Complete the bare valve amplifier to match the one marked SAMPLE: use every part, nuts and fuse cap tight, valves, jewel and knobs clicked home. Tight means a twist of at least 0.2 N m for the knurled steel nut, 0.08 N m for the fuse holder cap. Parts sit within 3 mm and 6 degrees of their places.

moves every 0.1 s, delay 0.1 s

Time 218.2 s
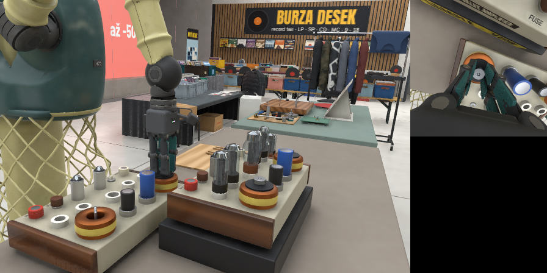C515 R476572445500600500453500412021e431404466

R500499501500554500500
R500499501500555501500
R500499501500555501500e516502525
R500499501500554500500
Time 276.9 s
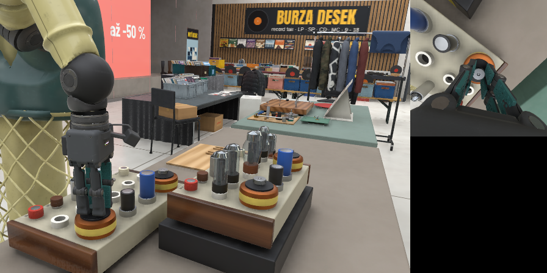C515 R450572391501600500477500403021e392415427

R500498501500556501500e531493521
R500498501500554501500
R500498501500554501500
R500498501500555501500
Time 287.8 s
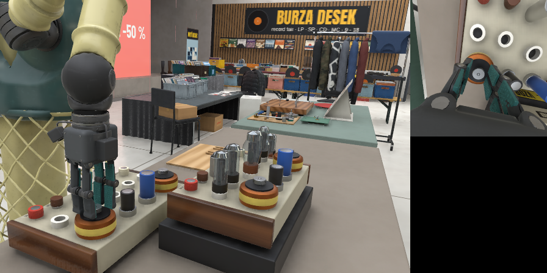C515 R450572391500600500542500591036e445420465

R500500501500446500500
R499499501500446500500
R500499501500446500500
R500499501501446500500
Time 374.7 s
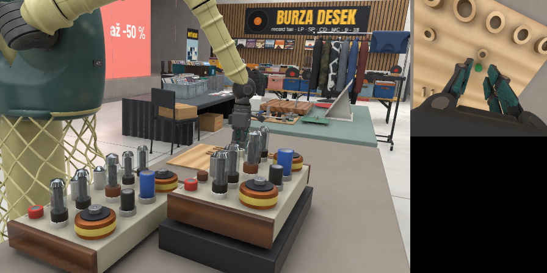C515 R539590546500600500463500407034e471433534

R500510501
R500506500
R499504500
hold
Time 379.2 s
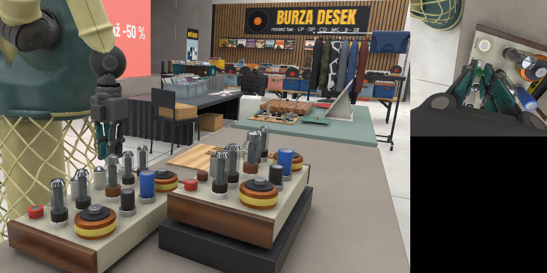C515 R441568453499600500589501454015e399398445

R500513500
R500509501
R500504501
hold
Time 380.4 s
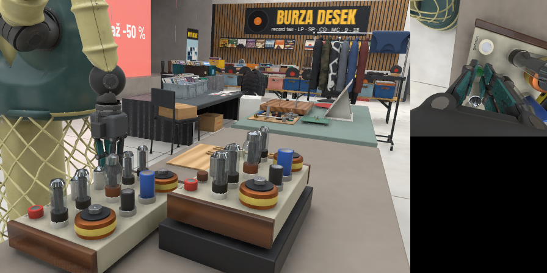C515 R441578453500600500589500454015e412403448

hold
R500500500
R500502500
R501505500
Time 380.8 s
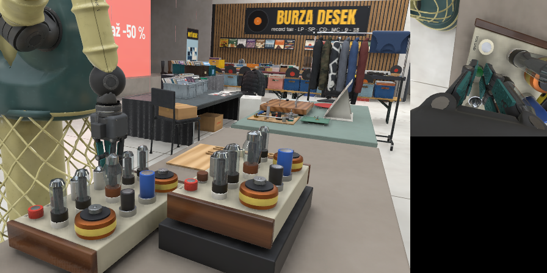C515 R441578453500600500589500454015e413403449

R501506500
R501505500
hold
R500503499
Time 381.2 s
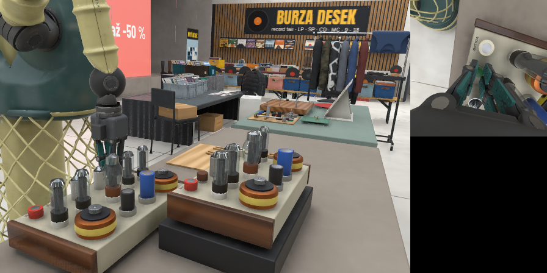C515 R441579453500600500589500454014e414404449

R500502499
R500501499
R501500499
R501499499
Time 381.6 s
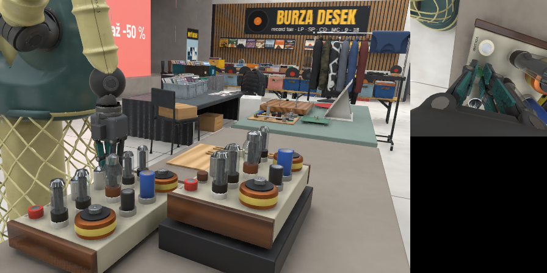C515 R441579453500600501589500454014e414404448

hold
hold
R501499499499500500515
hold
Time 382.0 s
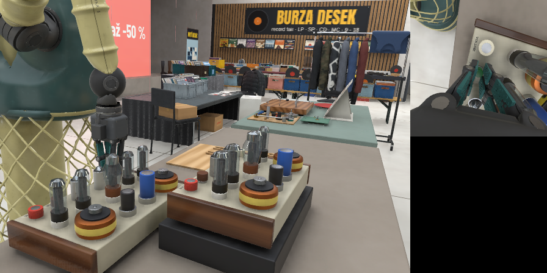C515 R441579453500600501589500454015e413404448

R500500500
hold
hold
hold
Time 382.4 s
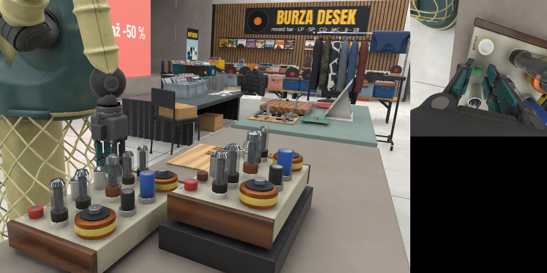C515 R441579453500600500589500454029e414404449

R500494501
R500487501
R499478500
R499472500500500500504e458487485
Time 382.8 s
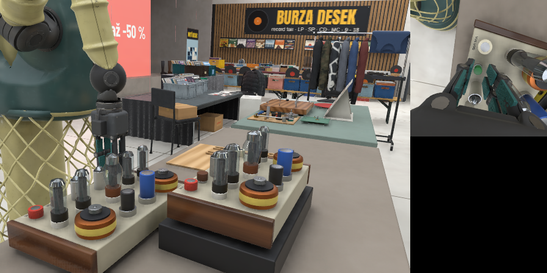C515 R441575453500600500589500454029e411402449

R502465502
R506460506500500500517
R513457514
R520458521500500501527
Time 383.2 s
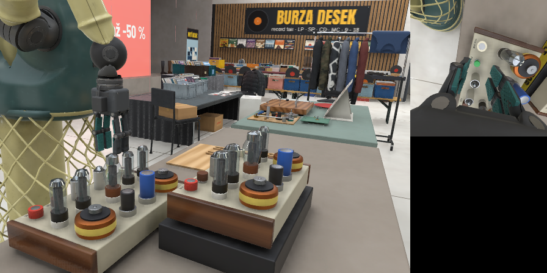C515 R443559454501600500589499454050e392395445

R526462527
R530466530500500500535e496490510
R532470532e503492511
R532473532501500500529e509494513
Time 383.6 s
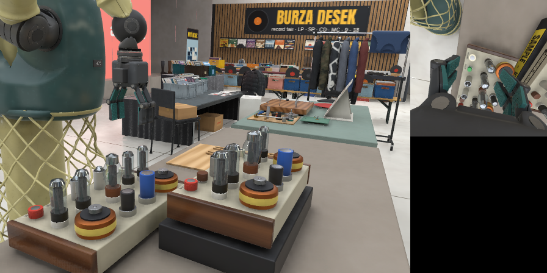C515 R454543465500600499589500454094e386388450

R531476532e512495514
R531478531e513496513
R527484528e515498512
R524490524e516499511
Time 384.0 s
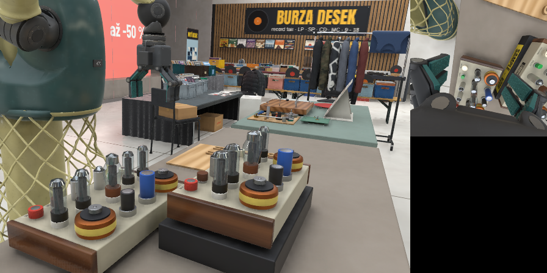C515 R468533478500600500589500454112e391385456

R520498520e518502509
R516504515
R509508509
R504508504
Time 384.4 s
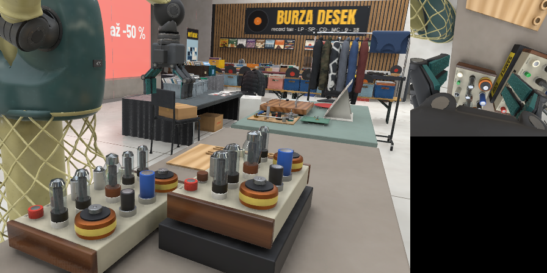C515 R475533486500600500589500454112e399385461

R501505501
hold
hold
hold
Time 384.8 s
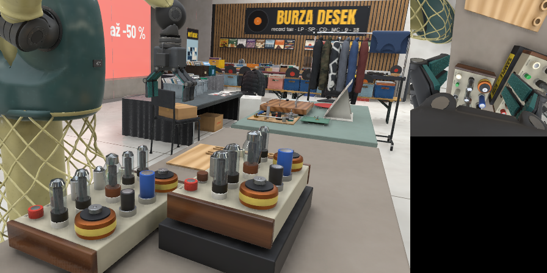C515 R476535486500600500589500454112e401386461

hold
hold
R500500501
hold
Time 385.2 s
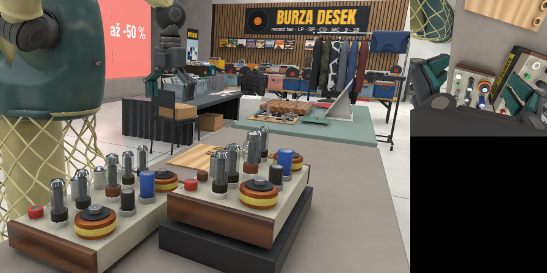C515 R476535486500600500589500454112e401386461

hold
hold
hold
hold
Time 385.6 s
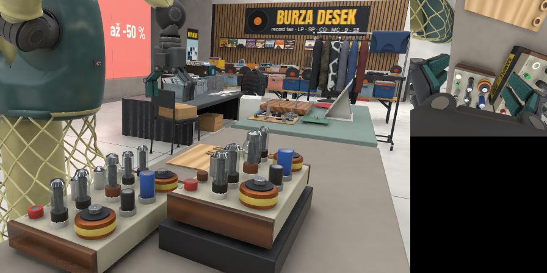C515 R476535486500600500589500454112e401386461

done
